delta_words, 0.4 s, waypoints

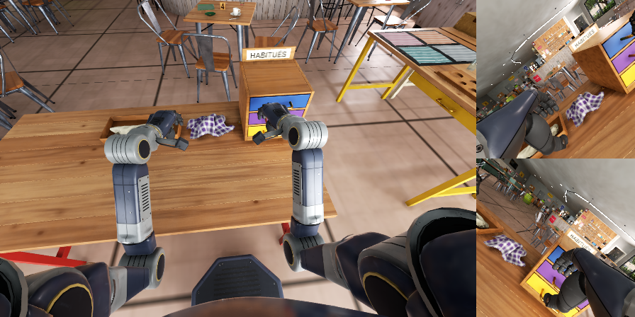R 93 440 459, -11 91 41, -25 -42 87, 49, tips 14 15 125, 21 78 125, 4 79 126, -13 80 122, -27 82 109. L -207 443 429, 4 91 42, -6 42 -90, 50, tips 15 -15 124, 21 -79 126, 4 -80 126, -13 -80 122, -28 -82 109. Base. Head -6 54. Camera 662, 0 81 58, 100 0 0

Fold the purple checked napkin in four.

R near 1 open 1t500500500i500499500m500500500r500499500l500500500 L near 1 tipaway 0 open 1t500500500i500500500m500500500r500500500l500500500 B519574500
